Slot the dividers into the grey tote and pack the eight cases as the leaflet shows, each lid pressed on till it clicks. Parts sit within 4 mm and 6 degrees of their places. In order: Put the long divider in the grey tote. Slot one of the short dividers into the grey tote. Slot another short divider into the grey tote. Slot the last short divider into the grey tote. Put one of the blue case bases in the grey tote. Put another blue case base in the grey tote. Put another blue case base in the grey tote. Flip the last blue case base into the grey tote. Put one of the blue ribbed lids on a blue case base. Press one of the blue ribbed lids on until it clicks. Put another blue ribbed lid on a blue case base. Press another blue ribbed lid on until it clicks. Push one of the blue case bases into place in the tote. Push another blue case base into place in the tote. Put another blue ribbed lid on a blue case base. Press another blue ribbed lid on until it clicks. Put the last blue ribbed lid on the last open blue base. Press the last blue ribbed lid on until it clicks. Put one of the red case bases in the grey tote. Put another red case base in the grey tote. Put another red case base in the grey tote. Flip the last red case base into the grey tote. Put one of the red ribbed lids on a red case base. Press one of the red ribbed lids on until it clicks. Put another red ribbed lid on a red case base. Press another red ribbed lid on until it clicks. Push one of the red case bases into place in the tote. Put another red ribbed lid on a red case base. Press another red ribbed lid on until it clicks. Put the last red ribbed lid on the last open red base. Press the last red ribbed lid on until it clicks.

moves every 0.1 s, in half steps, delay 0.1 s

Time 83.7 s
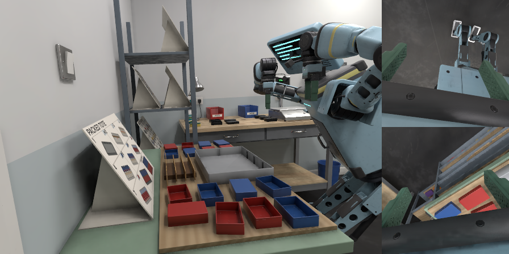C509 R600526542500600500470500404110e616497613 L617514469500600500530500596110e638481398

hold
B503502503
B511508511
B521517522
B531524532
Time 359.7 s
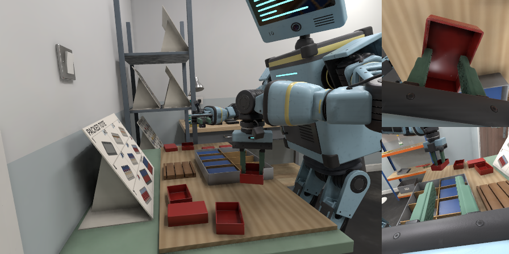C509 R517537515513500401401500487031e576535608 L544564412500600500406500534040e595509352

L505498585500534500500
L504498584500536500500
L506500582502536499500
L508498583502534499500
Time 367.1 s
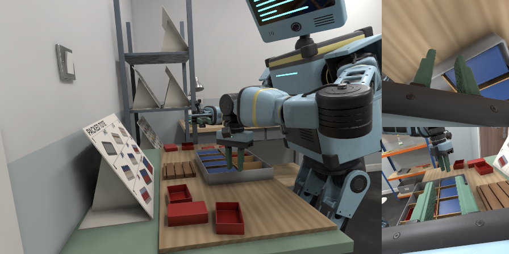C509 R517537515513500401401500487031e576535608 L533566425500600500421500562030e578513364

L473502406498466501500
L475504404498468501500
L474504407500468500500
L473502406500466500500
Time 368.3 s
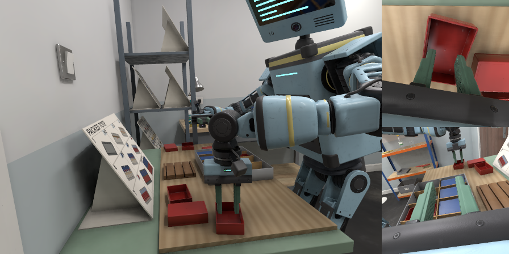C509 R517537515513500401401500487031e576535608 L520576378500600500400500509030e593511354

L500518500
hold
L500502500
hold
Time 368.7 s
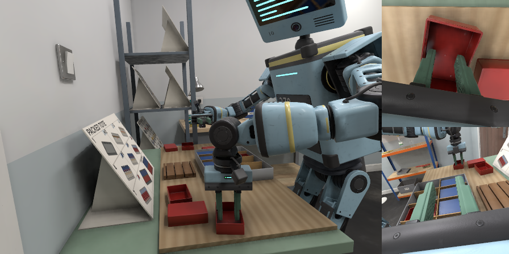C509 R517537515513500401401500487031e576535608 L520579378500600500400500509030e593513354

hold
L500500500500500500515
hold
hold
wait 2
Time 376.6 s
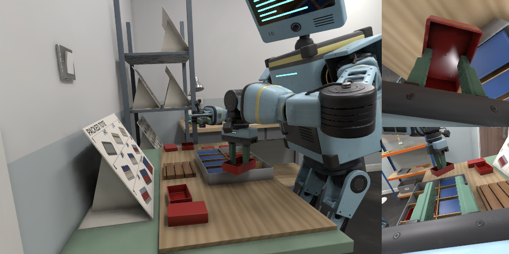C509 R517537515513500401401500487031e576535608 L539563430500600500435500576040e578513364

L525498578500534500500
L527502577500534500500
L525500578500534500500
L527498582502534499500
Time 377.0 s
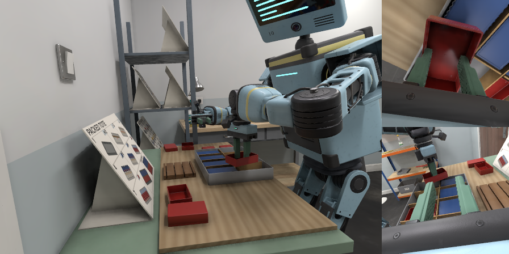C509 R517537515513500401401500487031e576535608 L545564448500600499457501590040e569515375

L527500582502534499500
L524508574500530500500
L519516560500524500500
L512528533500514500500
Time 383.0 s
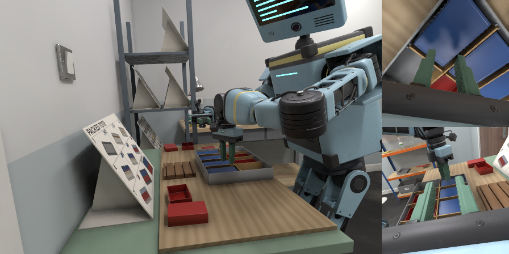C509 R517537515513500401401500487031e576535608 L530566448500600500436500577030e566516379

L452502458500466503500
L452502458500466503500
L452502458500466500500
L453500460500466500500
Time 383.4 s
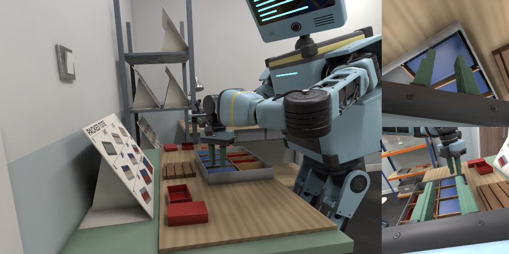C509 R517537515513500401401500487031e576535608 L520567438500600500418500558030e567515377

L452500458500466500500
L453502455500466500500
L454502457498466501500
L454502457498466501500
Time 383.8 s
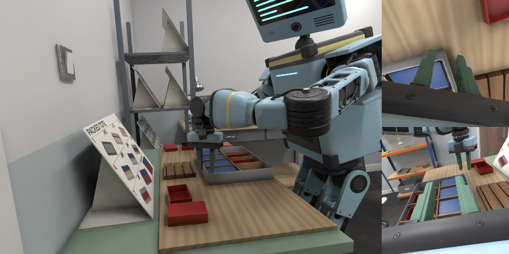C509 R517537515513500401401500487031e576535608 L509567429501600500406501535030e566514377

L452502458500466500500
L452502458500466500500
L453500460500466500500
L455502459498466501500
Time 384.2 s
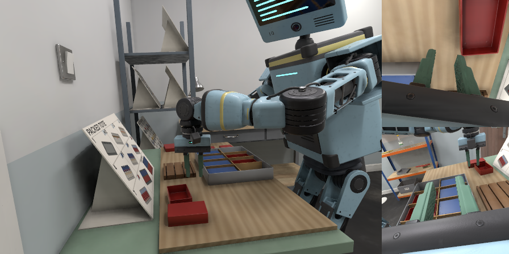C509 R517537515513500401401500487031e576535608 L499567420501600500400501509030e564513380

L457508457500468503500
L460516462500470503500
L474526474500480500500
L487536489500490500500
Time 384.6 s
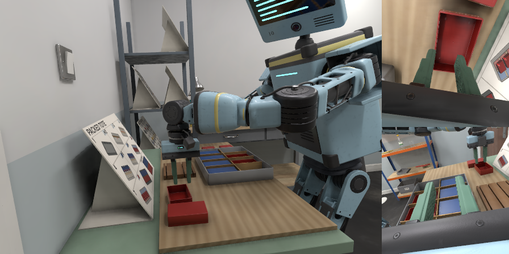C509 R517537515513500401401500487031e576535608 L489569411500600500401500484030e562513384

L496540495
L500534500
L502526499
L500518500
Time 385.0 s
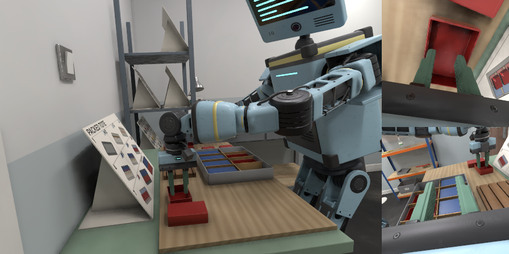C509 R517537515513500401401500487031e576535608 L488577409501600500402501480030e561515386

hold
hold
hold
L500500500500500500515
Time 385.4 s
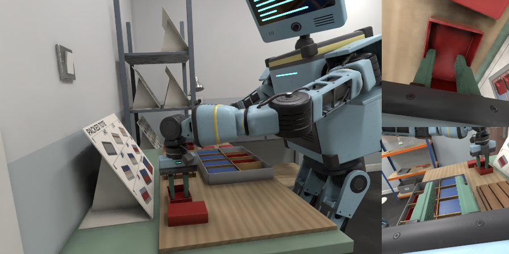C509 R517537515513500401401500487031e576535608 L488579409500600500402500480030e561516387

hold
L500500500
hold
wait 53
L500492500
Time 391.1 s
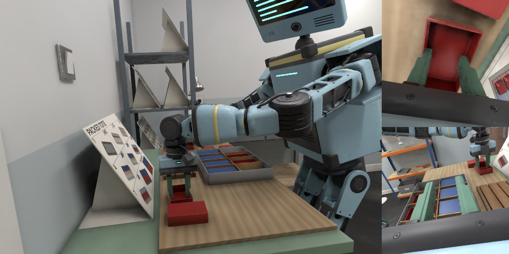C509 R517537515513500401401500487031e576535608 L488579409500600500402500480040e561516387

L500482500
L500468500
L502460499
L499454498
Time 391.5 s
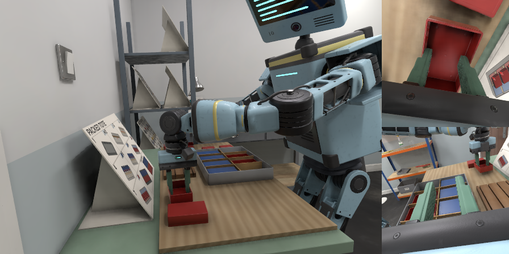C509 R517537515513500401401500487031e576535608 L488574409500600500402500480040e561515386

L503454500500502500500
L516460508500512500500
L530472518500522500500
L540486525500528500500
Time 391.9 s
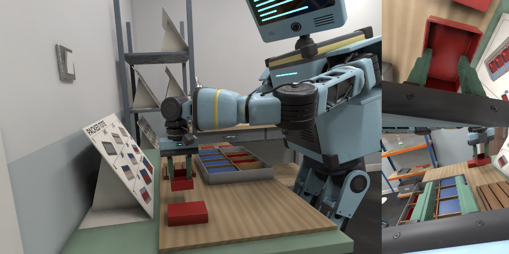C509 R517537515513500401401500487031e576535608 L490565410500600500401500486040e562511383

L547496527499532498500
L548502529500534497500
L548500529502534499500
L548500529500534500500
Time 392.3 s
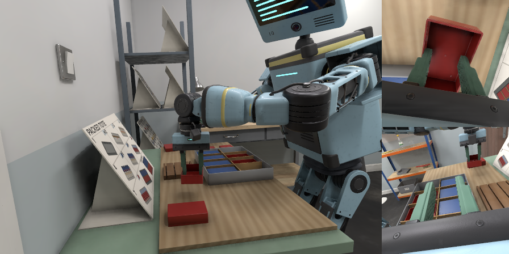C509 R517537515513500401401500487031e576535608 L500564416500600500401500510040e566511377

L547498530500534500500
L547500530502534499500
L546500529500534497500
L547502527499534498500
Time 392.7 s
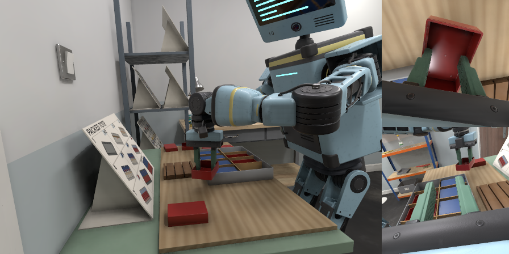C509 R517537515513500401401500487031e576535608 L511564423500600500407500536040e569512373

L548502529500534500500
L548500529502534499500
L547500527502534499500
L547500527502534499500
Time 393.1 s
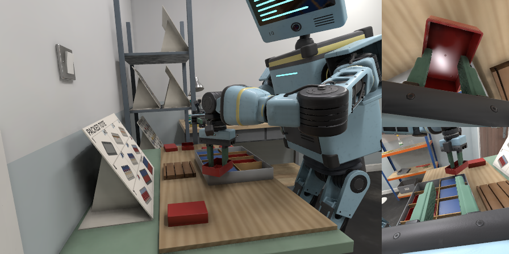C509 R517537515513500401401500487031e576535608 L521564429500600500419500559040e571513371

L548500529500534500500
L550500531500534500500
L551500532499534498500
L550500531499534498500
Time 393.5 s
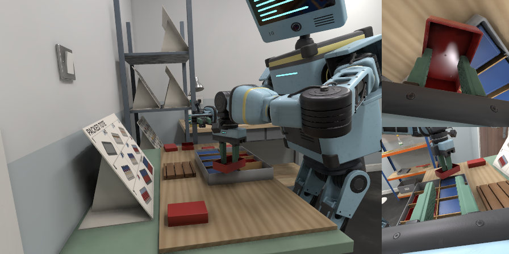C509 R517537515513500401401500487031e576535608 L532564436500600500437500578040e573514370

L548500529502534499500
L547500527502534499500
L547500527500534500500
L548500529500534500500
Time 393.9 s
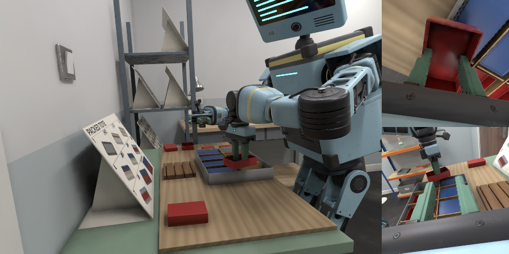C509 R517537515513500401401500487031e576535608 L543564442500600500460500592040e572515370

L548500529499534498500
L543506525500530497500
L534514520502524499500
L521528512500516500500
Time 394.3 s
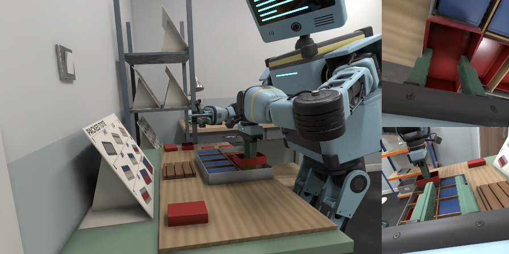C509 R517537515513500401401500487031e576535608 L553566448501600500485500599040e571517373

L508536504
L500538500
L499536498
L500530500
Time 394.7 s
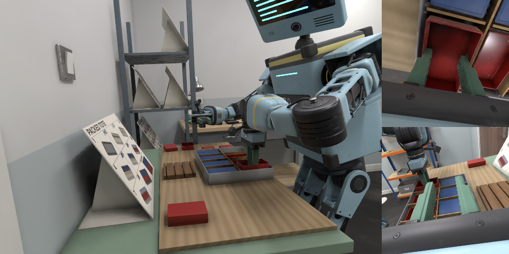C509 R517537515513500401401500487031e576535608 L554573449501600499487501599040e572520374

L500520500
L499510498
L499506498
hold
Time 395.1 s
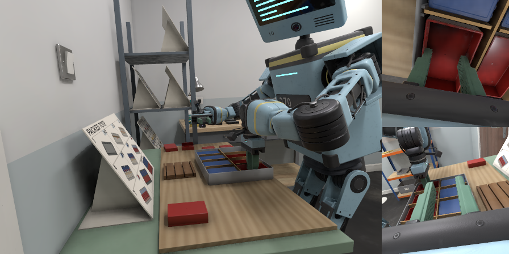C509 R517537515513500401401500487031e576535608 L554577448501600499487501599040e573522374

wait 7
L500500503
L500502503
L500504503
L501504502
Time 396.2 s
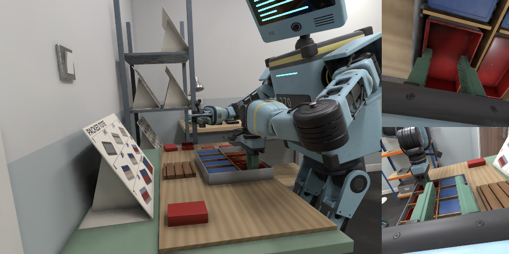C509 R517537515513500401401500487031e576535608 L554577449501600499487501599040e573522374

L500504500
L500504500
L500504500
L501504502
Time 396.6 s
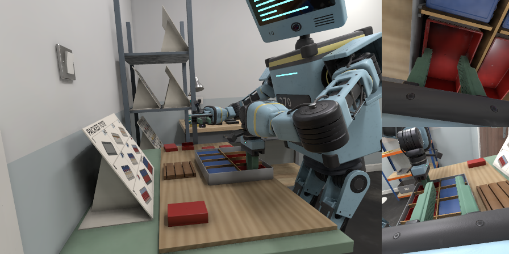C509 R517537515513500401401500487031e576535608 L554578449501600500487501599040e573522374

hold
L502502499
hold
hold
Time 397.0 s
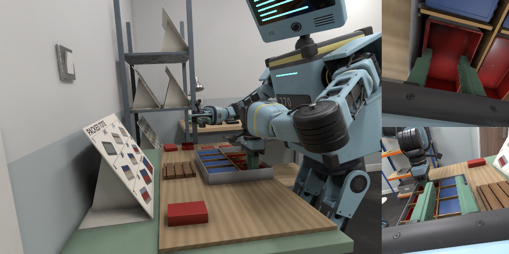C509 R517537515513500401401500487031e576535608 L554578449500600500487500599040e573523374

hold
L500502500500500500490
hold
hold
hold
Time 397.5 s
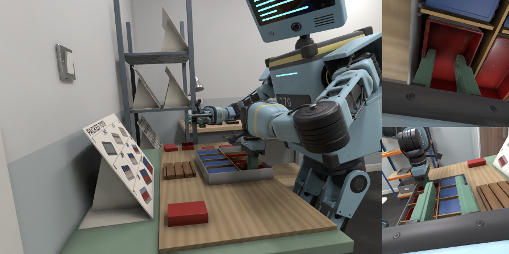C509 R517537515513500401401500487031e576535608 L554579449500600500487500599030e573523374

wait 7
L500490500
L500480500
L501464502
L500454500500500497505
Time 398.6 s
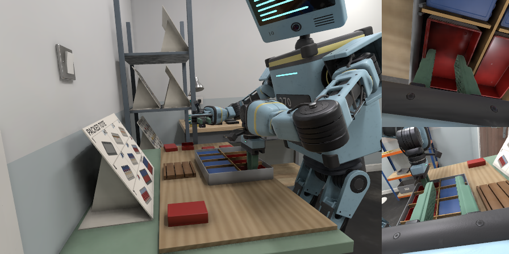C509 R517537515513500401401500487031e576535608 L554575449500600500487500599030e572521374

L490450490
L479454478500500500507
L461472457
L444492437500500500507
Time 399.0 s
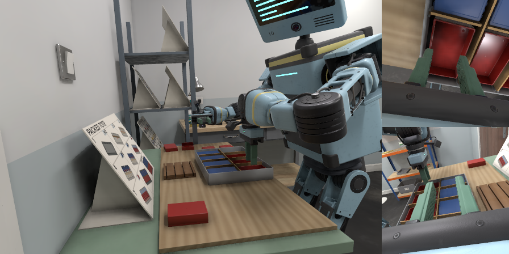C509 R517537515513500401401500487031e576535608 L552566447501600500487500599038e572516372

L434502427
R500500500 L431504426500502500506
L433502428
L434500429498500501506
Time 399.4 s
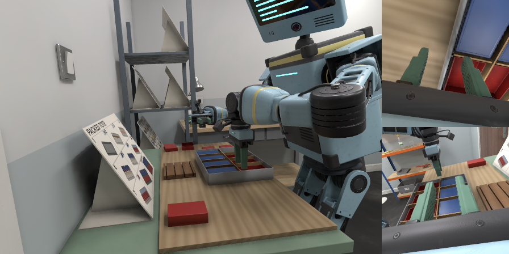C509 R517537515513500401401500487031e576535608 L539565432501600500488500599050e577512365

L434500429500500503500
L434502429500500503506
L434502427
L434502427500502500506
